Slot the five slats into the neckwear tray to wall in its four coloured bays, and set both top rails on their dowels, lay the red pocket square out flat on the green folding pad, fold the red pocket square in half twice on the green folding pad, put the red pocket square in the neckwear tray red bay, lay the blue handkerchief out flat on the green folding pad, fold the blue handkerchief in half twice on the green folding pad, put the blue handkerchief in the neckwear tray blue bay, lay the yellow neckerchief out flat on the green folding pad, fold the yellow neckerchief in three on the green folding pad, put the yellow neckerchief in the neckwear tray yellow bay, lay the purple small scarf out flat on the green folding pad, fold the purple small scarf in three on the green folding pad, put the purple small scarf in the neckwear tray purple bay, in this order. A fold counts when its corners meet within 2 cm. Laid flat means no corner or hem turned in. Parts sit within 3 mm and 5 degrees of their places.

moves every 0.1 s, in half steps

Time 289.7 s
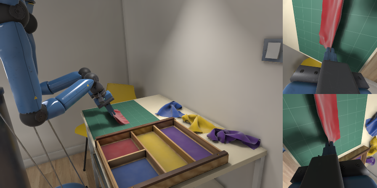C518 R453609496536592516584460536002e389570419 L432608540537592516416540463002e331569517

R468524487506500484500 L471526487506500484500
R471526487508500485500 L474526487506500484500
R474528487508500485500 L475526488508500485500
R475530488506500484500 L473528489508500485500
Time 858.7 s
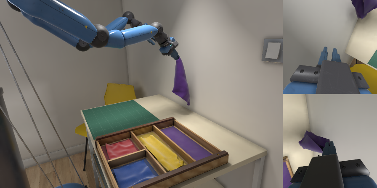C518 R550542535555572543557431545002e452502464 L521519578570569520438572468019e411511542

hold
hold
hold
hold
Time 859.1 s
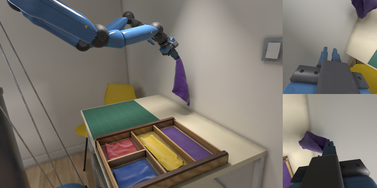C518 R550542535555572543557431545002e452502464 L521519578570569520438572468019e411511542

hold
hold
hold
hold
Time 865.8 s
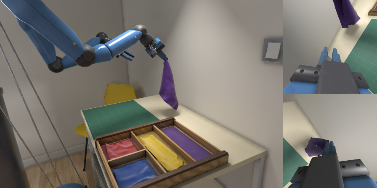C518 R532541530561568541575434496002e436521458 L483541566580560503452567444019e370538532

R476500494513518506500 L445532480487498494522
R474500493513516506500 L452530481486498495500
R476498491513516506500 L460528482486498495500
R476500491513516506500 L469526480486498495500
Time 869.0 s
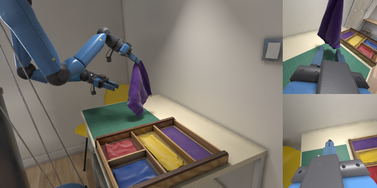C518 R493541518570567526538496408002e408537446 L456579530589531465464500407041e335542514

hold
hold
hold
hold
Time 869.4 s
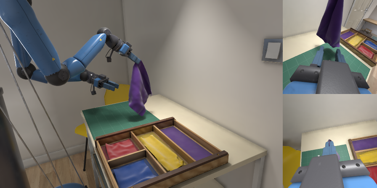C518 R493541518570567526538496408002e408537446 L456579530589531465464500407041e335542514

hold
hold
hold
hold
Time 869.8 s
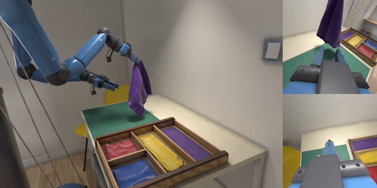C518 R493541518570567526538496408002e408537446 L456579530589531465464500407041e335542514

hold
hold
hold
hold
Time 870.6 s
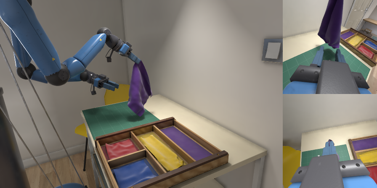C518 R493541518570567526538496408002e408537446 L456579530589531465464500407041e335542514

hold
hold
hold
hold
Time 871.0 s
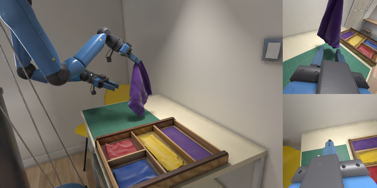C518 R493541518570567526538496408002e408537446 L456579530589531465464500407041e335542514

hold
hold
hold
hold
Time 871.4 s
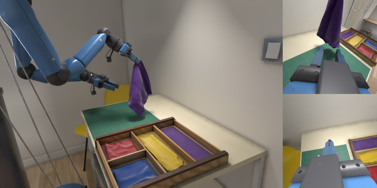C518 R493541518570567526538496408002e408537446 L456579530589531465464500407041e335542514

hold
hold
hold
hold
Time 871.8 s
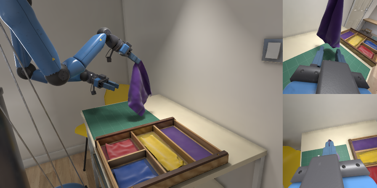C518 R493541518570567526538496408002e408537446 L456579530589531465464500407041e335542514

hold
hold
hold
hold
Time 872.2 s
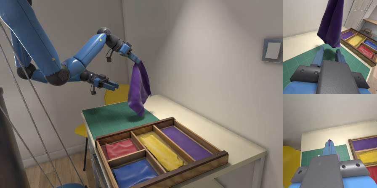C518 R493541518570567526538496408002e408537446 L456579530589531465464500407041e335542514

hold
hold
hold
hold
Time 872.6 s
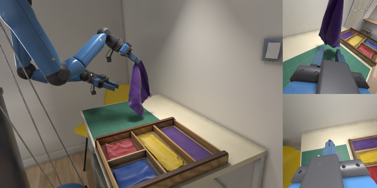C518 R493541518570567526538496408002e408537446 L456579530589531465464500407041e335542514

hold
hold
hold
hold
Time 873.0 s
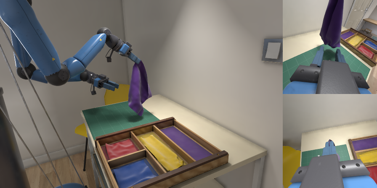C518 R493541518570567526538496408002e408537446 L456579530589531465464500407041e335542514

hold
hold
hold
hold
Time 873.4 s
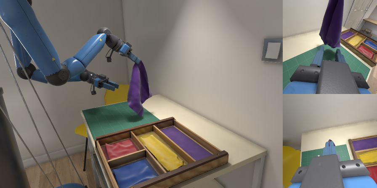C518 R493541518570567526538496408002e408537446 L456579530589531465464500407041e335542514

hold
hold
hold
hold
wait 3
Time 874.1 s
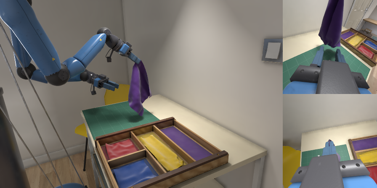C518 R493541518570567526538496408002e408537446 L456579530589531465464500407041e335542514

hold
hold
hold
hold
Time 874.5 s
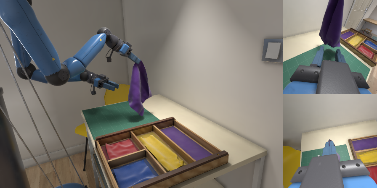C518 R493541518570567526538496408002e408537446 L456579530589531465464500407041e335542514

hold
hold
hold
hold
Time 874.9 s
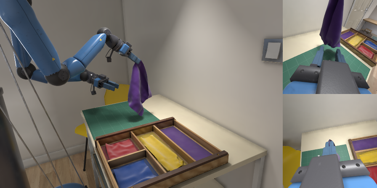C518 R493541518570567526538496408002e408537446 L456579530589531465464500407041e335542514

hold
hold
hold
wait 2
R499500499500496500500 L500500500
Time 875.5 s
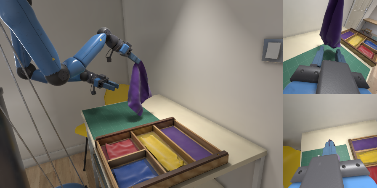C518 R493541518570567526539496408002e408537446 L456579530589531465464500407041e335542514

R499500499500492500500 L501502501500502500500
R498498496500490500500 L504502501500506500500
R498498496501486499500 L504502501500506500500
R498498496500484500500 L503504503500506500500
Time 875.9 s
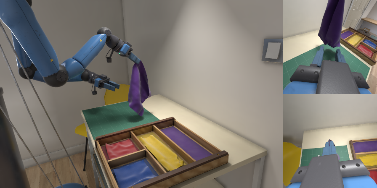C518 R492541517567567533547496412002e408538443 L457580530587531462460500408041e337542515

R496500496500484500500 L504502504500508500500
R497498494500484500500 L504502504500508500500
R497498494500482500500 L503504503499506501500
R496498496500482500500 L504502504500506500500
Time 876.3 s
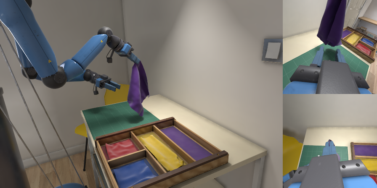C518 R492541516562567541558496419002e407539440 L458581531585531457455500411041e341543517

R496498496500482500500 L504502504500508500500
R497498494500482500500 L503504503500508500500
R497498494500484500500 L504502504500506500500
R496498496500484500500 L504502504500506500500
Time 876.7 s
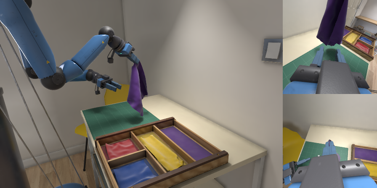C518 R491540515556567549568496427002e407539438 L459581532583531453451500413041e344543519

R496498496500482500500 L504502504500508500500
R496500496501482501500 L504502504500508500500
R497500494501484501500 L504504504500508500500
R495498493500484500500 L504504504500506500500
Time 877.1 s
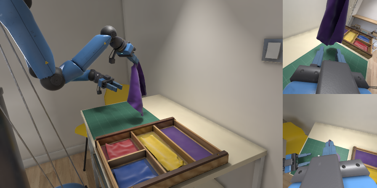C518 R490540514549567556577496437002e408540436 L460582533580531448445500416041e348543521

R494498495500482500500 L504502504500506500500
R494500495500482500500 L503502503500508500500
R497500494500482500500 L503502503500508500500
R497498494500484500500 L504504504500506500500
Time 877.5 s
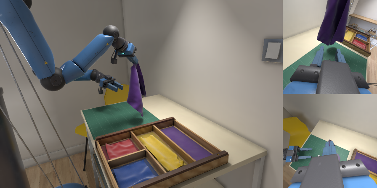C518 R489540513541567562585496448002e408540435 L460583534577531444441500419041e351542524

R497498494500484500500 L504504504500506500500
R495498493500482500500 L504502504500508500500
R495498493500482500500 L503502503500508500500
R494498495500482500500 L504502504500506500500
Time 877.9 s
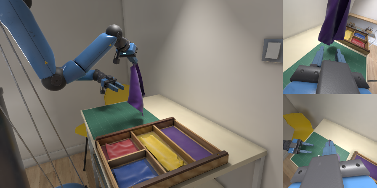C518 R488540511533567567591496460002e410539434 L461584535574530440437500423041e355542526

R494498495500482500500 L504502504500506500500
R497498494500484500500 L503504503500508500500
R495498493500484500500 L503502503500508500500
R494498495500482500500 L504504504499508501500
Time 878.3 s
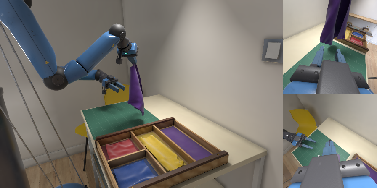C518 R487539510524567571596496472002e412539434 L462584535570530436432500426041e359541529

R494498495500482500500 L504504504500508500500
R495498493500484500500 L504502504501506501500
R495500493500484500500 L504502504501506501500
R495498493500482500500 L503502503500508500500
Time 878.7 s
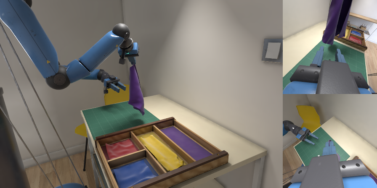C518 R486539509514567573599496485002e414538434 L463585536567531432429500430041e363540532

R494498492500482500500 L502502504500508500500
R494498492499482501500 L503502506500506500500
R494498495500484500500 L504504504500506500500
R497498494500486500500 L503502503500506500500
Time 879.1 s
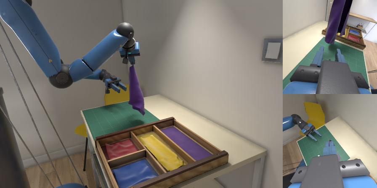C518 R485539507505567574600496497002e418537434 L464586537563530428425500434041e367539535

R497500494499488501500 L503502503500506500500
R496500496500490500500 L503502503500504500500
R496500496500492500500
L500500500500502500500
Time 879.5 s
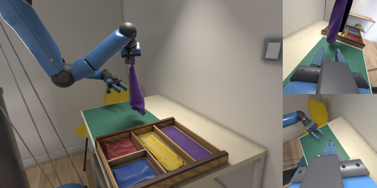C518 R484539506500567574600496504002e419537434 L465586538561530427423500436041e369538537

hold
hold
hold
hold
hold
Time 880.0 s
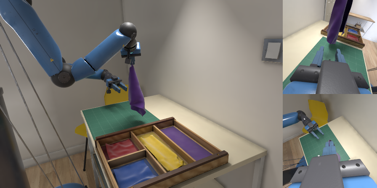C518 R484539506499567574600496505002e420537434 L465586538561530427423500436041e370538537

hold
hold
hold
hold
hold
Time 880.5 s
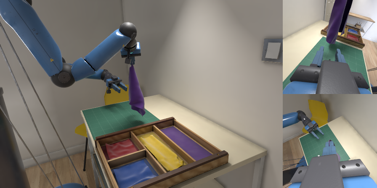C518 R484539506499567574600496504002e420537434 L465586538561530427423500436041e370538537

hold
hold
hold
hold
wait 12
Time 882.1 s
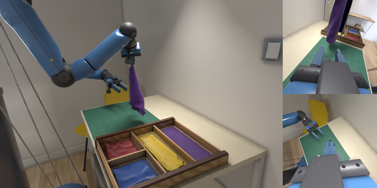C518 R484539506499567574600496504002e420537434 L465586538561530427423500436041e370538537

hold
hold
hold
hold
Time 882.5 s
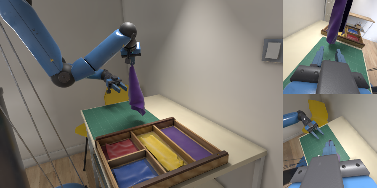C518 R484539506499567574600496504002e420537434 L465586538561530427423500436041e370538537

hold
hold
hold
hold
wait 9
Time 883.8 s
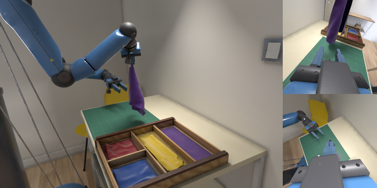C518 R484539506499567574600496504002e420537434 L465586538561530427423500436041e370538537

hold
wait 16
R500498500500496500500
R500498500500492500500
R500500500500486500500
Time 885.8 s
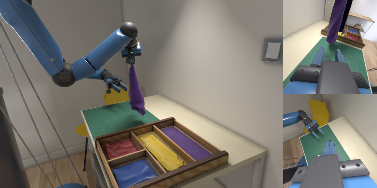C518 R484539506497567574600496507002e421536435 L465586538561530427423500436041e370538537

R500502500500482500500
R500500500500480500500
R500498500500480500500
R500498500500480500500
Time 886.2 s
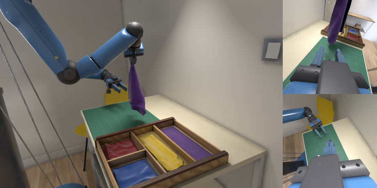C518 R484539507486567573597496522002e426534436 L465586538561530427423500436041e370538537

R500498500500478500500
R497500500500478500500
R500500500500478500500
R500500500500478500500
